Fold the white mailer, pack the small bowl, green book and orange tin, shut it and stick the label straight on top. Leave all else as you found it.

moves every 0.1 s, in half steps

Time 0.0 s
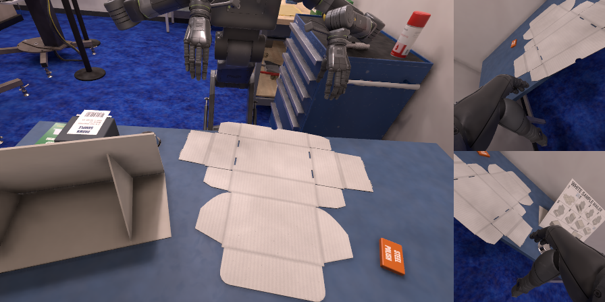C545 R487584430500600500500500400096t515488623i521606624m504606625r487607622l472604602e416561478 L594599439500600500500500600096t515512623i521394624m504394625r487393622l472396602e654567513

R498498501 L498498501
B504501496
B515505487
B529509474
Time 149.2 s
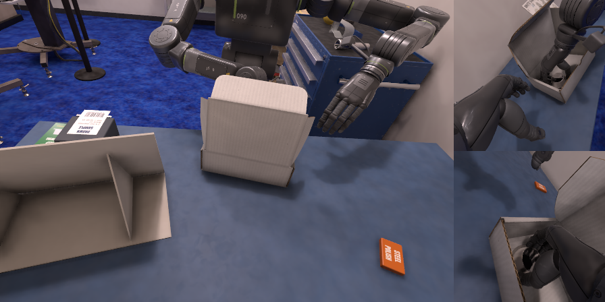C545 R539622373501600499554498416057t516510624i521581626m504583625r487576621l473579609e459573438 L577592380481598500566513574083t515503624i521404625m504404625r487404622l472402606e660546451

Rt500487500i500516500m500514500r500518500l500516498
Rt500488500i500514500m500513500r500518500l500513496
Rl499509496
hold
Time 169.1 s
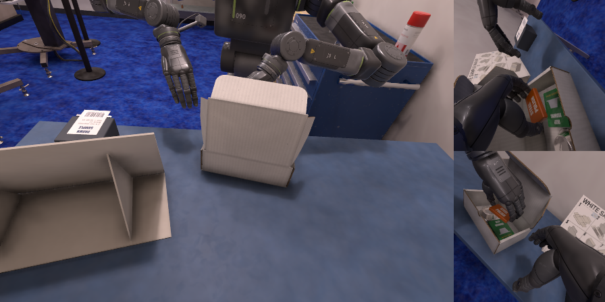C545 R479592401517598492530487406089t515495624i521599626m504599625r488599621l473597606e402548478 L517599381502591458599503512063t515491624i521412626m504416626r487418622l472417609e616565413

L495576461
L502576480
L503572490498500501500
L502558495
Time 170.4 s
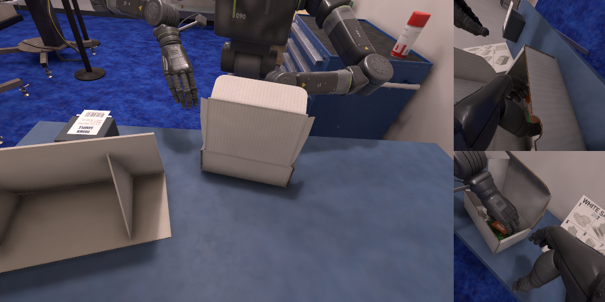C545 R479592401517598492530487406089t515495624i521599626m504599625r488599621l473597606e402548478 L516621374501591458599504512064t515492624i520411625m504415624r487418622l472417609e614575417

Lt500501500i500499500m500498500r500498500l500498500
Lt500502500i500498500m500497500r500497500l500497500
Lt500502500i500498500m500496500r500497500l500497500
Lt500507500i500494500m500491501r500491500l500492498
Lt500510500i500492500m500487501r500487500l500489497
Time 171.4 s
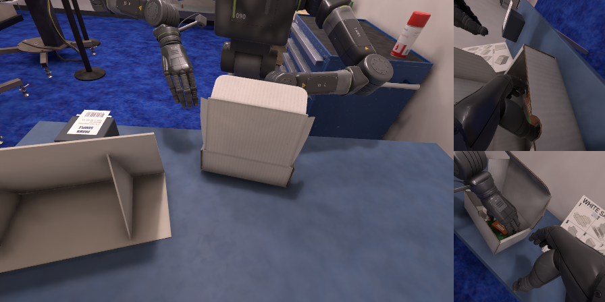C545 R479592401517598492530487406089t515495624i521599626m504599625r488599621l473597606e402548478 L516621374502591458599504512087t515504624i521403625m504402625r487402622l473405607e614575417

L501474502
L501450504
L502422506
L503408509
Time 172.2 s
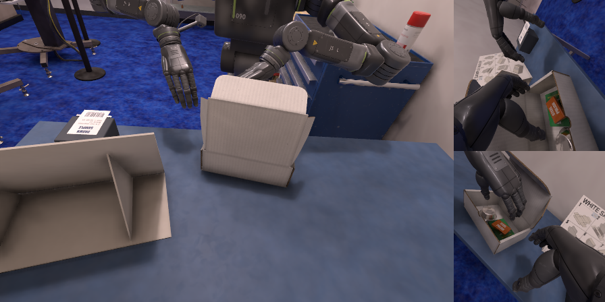C545 R479592401517598492530487406089t515495624i521599626m504599625r488599621l473597606e402548478 L518594384501591458599504512086t515504624i521403625m504402625r487402622l473405607e618564413

L516482564
hold
hold
hold
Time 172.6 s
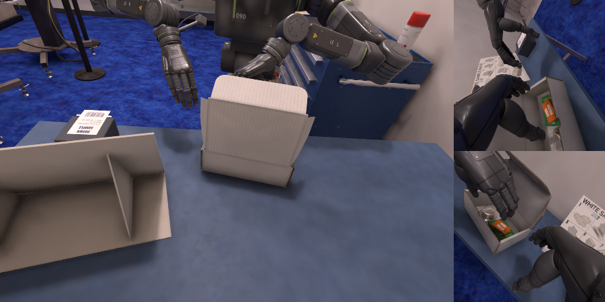C545 R479592401517598492530487406089t515495624i521599626m504599625r488599621l473597606e402548478 L520592392502591458599504512086t515504624i521403625m504402625r487402622l473405607e619564414

hold
hold
hold
L503500501
hold
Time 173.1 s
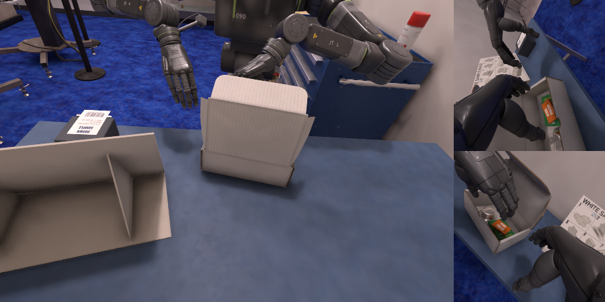C545 R479592401517598492530487406089t515495624i521599626m504599625r488599621l473597606e402548478 L520592392502591458599504512086t515504624i521403625m504402625r487402622l473405607e619564414

hold
L501498502
R501496502t500501500m500499500r500499500l499498501 Lt500499500i500502500m500501500l499502501
R498466488494498496500t500507500i500494500m500493500r500493500l500494503 L532486495508502518500t500494500i500508500m500507500r500506500l500506502
R496428470490494491500t500512500i500489500m500488500r500488500l500489503 L576468488520506544500t500488500i500513500m500512500r500511500
R500426468483488483500t499511500i500490500m500488500r499488500l500492502 L598460485523506553500t500489500i500506500m500512500r500511500l500504501
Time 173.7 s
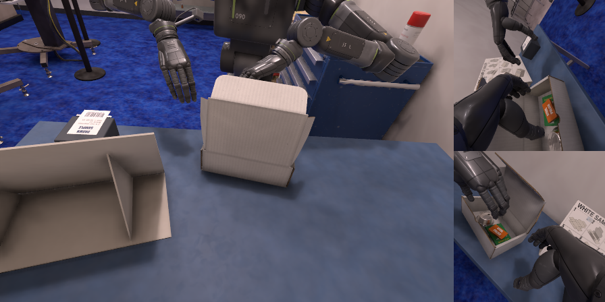C545 R478586398521597489532482407075t516502625i521592626m504592625r488592621l473590609e402546478 L526590391488593464598517511072t515498625i521411625m504409625r487409622l473411609e632563421

R504456480478484474500t499509500i500491500m500495500r499495500 L592462485522504550500t500496500i500506500m500505500r500504500l500504500
R495482487474482469500t500504500i500497500m500496500r500496500l500499500 L578468486520504544500t500497500m500504500r500504500e582482584
R494488487472482469500t500503500i500497500l500499500 L567472487516502541500t501500500i500501500m500501500e558496575
R494488487473484471500i500500499 L563474486516502539500t500494500i500503500m500502500e542508566
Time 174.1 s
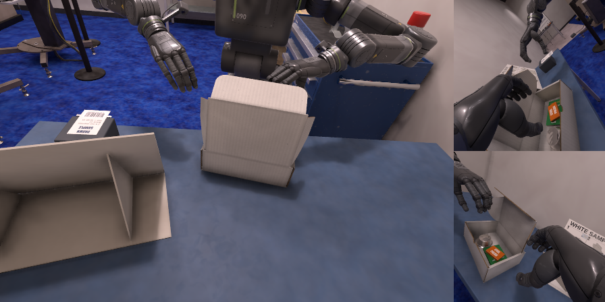C545 R480579393542588476537460417060t515510625i521585626m504584625r488584621l473586609e400548485 L542583389457587478588547512060t515492625i520416625m504416625r487416622l473415609e651558439

R497488486475484471500t500499500i500501500 L563476486517504536500t500498500i501501500e527518554
R499490484475484471500t500501500i500499500e508566512 L563476486517504536500t500496500i500503500m500502500e519526548
R500490481475484471500t500508500i500496500m500497500e522600509 L564476488518504538500t500501500i500499500m500501500
R501492485475484471500t500501500i500498500m500499500e535614505 L564476488518504538500t500501500i500499500m500499500
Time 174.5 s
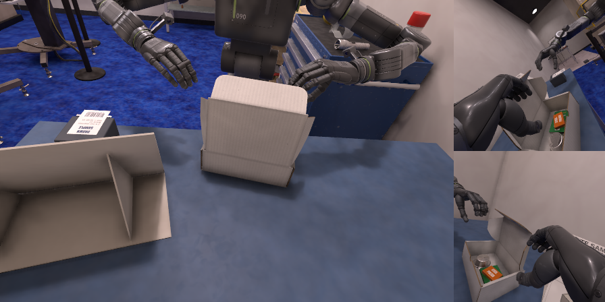C545 R480576389562572468535438430056t515512625i521583625m504583625r488584621l473585609e402561487 L555577386434574489572567518055t515488625i521418625m504418625r487416622l473415609e656562450

R501492485473482471500e548614498 L563476486516504539500t500501500m500499500e498542530
R501492478466478463500 L568476470520506544500e474578517
R503492467462476458500e607636461 L567480449522506550500e443604494
R517496433472484469500 L540494414519504542500e407610452
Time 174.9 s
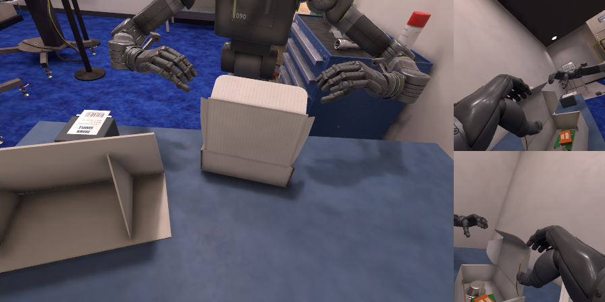C545 R480573384582545464525416452056t515511625i521583626m504582625r488584621l473585609e417587484 L568571380414550499549584526057t515489625i521417625m504417625r487416622l473415609e651577453

R532496402489492487500 L501508387514504527500e378590411
R528494422 L457512382509504514500e378546392
R510498469500500500500 L428508396
L441500440
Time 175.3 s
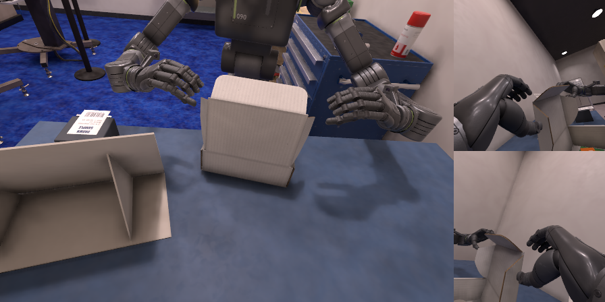C545 R485573369586538466522413457056t515511625i521583626m504582625r488584621l473585609e428589469 L563573356407538505537588531057t515489625i521417625m504417625r487416622l473415609e627588434

L473496484
hold
R503498503
hold
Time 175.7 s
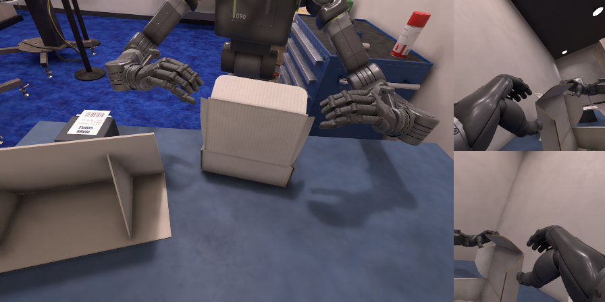C545 R485572370585538465522412457056t515511625i521583626m504582625r488584621l473585609e428590470 L560572354408538504538587531057t515489625i521417625m504417625r487416622l473415609e624587431

hold
R498500501 L496498499
R498500501 L496498501
R498498501
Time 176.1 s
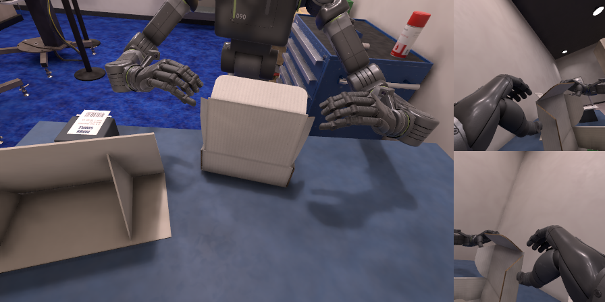C545 R485573370585539465522413457056t515511625i521583626m504582625r488584621l473585609e428590470 L559573353408538504538587531057t515489625i521417625m504417625r487416622l473415609e624587431

L499498503
hold
hold
R520498497 L477498506
R540500494 L455500511
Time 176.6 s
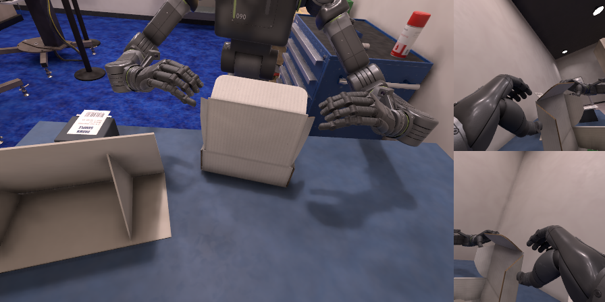C545 R487573369585539465522413457056t515511625i521583626m504582625r488584621l473585609e429590469 L558573354408538504538587531057t515489625i521417625m504417625r487416622l473415609e624588431

R552500492 L446500515
R546502492 L450502515
R532514500498500501500 L469514515496500501500
R515528512494500502500 L489528517494500502500e498514511
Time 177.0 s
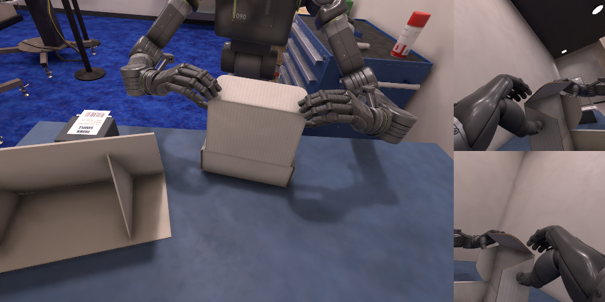C545 R496574367585539465522412457057t515511625i521583626m504582625r488584621l473585609e433592466 L548575356408538504538588530057t515489625i521417625m504417625r487416622l473415609e620591432

R508528529488500502500 L501526527490500501500
R508520542484500501500 L506520540484500503500
R510520547482500502500i500498500 L508520548480500505500
R511524549480500505500i500497500e506528540 L507524551480500505500i500503501
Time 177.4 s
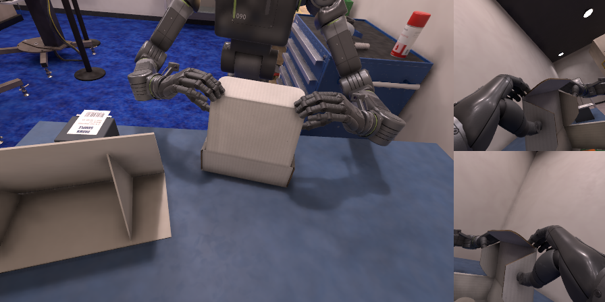C545 R497579375585536461524409467058t514511625i521585625m504583625r488584621l473585609e435598473 L550580363407536500536591521059t514489625i521414625m504417625r487416622l473415609e622595438

R513530549479500505500i500496500e508528540 L506528549480500503500
R512534547479500505500t502500500 L506534547478500503500i500504500
R511540545478498503500i500496500 L506540547478502503500t501496500i499502500m500501500r500505500l499504500
R510542541480498503500t502500499i500496500 L504542543480502505500t501491500i499505500m500503500
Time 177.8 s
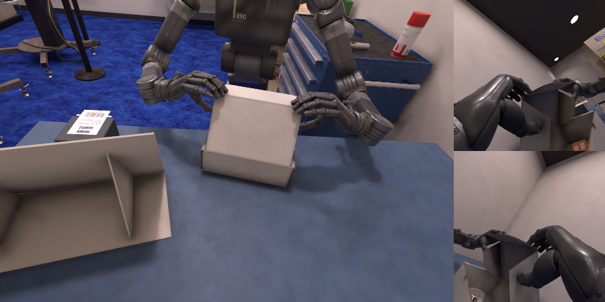C545 R500586384583533455527406481058t515510625i521584625m504583625r488584621l473585609e438604482 L552586373406533494533594506058t514489625i521415625m504417625r487418622l473416609e623601447

R507528525488500502500i499496500 L501528527486500503500t501486499i499508500m500504500
R503510509494500502500 Lt501490499i500506500l500501500
Rt501501500 Li500507500m500504500r500503500l500503500
Lt500499500i500505500r500504500l500504500
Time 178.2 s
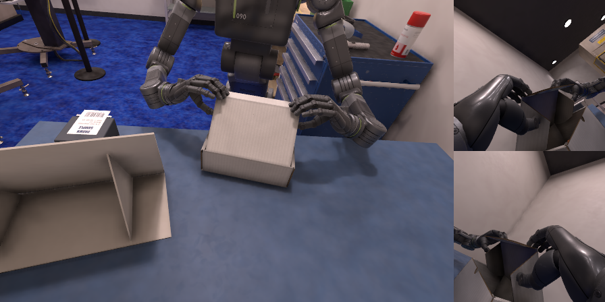C545 R501590388583531454528405487058t515509624i521582625m504583625r488584621l473585609e440607485 L552590376405531492531595500046t515479624i521417626m504420625r487421622l472419609e622603450

Rt501502501 Lt500502500i500504500m500502500
Ri500498500 L502498495501500497500t500503501i500503500m500501500r500501500l500501500
L519480483500500487500t500509501i500497500m500494500r500493501l500494500
Rt501502500 L531468466498502475500t500519501i499490501m500484500r500482501l500483498
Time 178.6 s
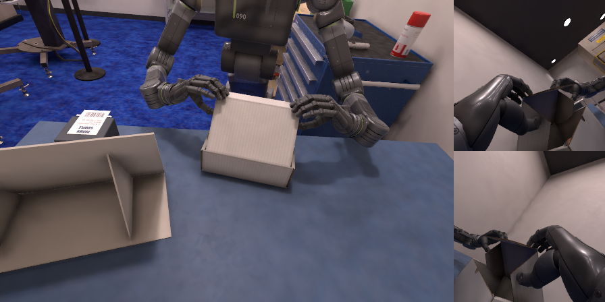C545 R501590387583531454528405487057t515510624i521582625m504583625r488584621l473585609e440607484 L553588375407535492535594500050t515484625i521418626m504420626r487423622l472421609e624602449

Rt501502500i500498500 L518474454494502460500t500523500i499485501m500479500r500481500l500480496e537436443
L494488447492502448500t500518499i500485499r500482498e527428431
L480496443490500442500l500494497
L476500443490500440500r500495499l500497499
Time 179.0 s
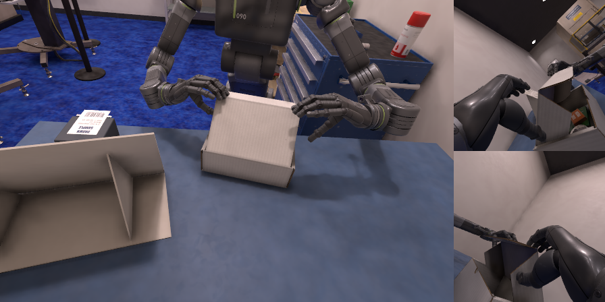C545 R501590387583531454528405487057t516511624i521583625m504583625r488584621l473585609e440607485 L555587364424564491565576495092t515507625i521400626m504400626r487400622l472401605e629588435

Rt500501500 L477502447492500439500i500499500
R500500500m501500500 L477504451490500442500
L475516464492500452500
R496494506503502501500 L474532481494498466500
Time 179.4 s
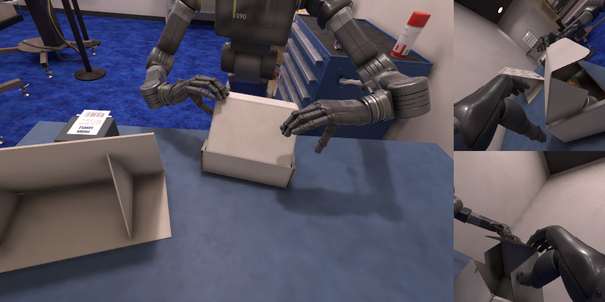C545 R501590387583531454528405487057t516511624i521583625m504583625r488584621l473585609e440607484 L551590353455588487589544491094t515508624i521398626m504399626r487399621l472399604e624576422

R483472523508510506500 L474548505496498482500
R473452539516518509500 L477550519498500494500
R488456544519522512500t500501500i500499500 L486534522
R509472539521524512500t500499500i500501500 L495514517
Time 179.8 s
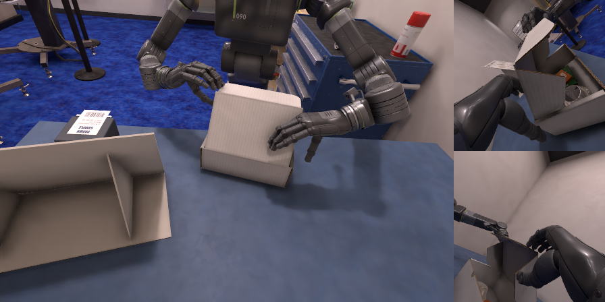C545 R497584393575541449532409474055t515512624i521581625m504583625r488584621l473585609e429602493 L547600355462592486593536491094t515508624i521399626m504399626r487399621l472399604e622578422

R519480531522526514500i500502500 L501508510
R524480526518522510500 L501508508i501501500
R516484522513516506500
R510488518510512505500e434372457
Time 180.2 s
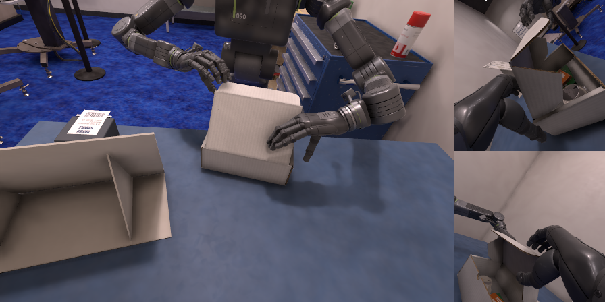C545 R501580398563553444533416457057t515511624i521583625m505583625r488584621l473585609e410581491 L547601356462591486592537491094t515508624i520397625m504399626r487399621l472399604e623579424

R507492514510514505500e452376453 Li501503501
R505496513513514506500e472400461
R505496513511514507500e486428471 Li502503501
R507494514511512507500
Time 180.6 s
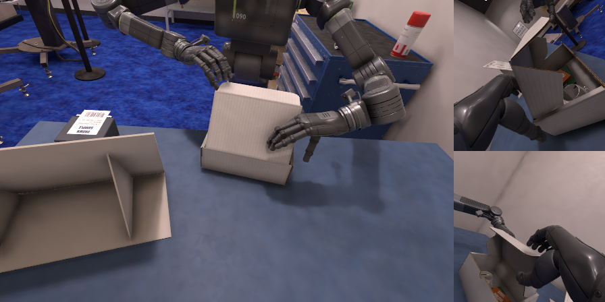C545 R502579401556560443531421448057t515511624i521583625m505583625r488584621l473585609e403560483 L547601356462591486592537491094t515508624i520398625m504399626r487399621l472399604e623579424

R509494514511512507500 L501500502i502503501
R515494514511512507500
R522496514512512509500e509462459 Li501504501
R525496512512512509500e515464452
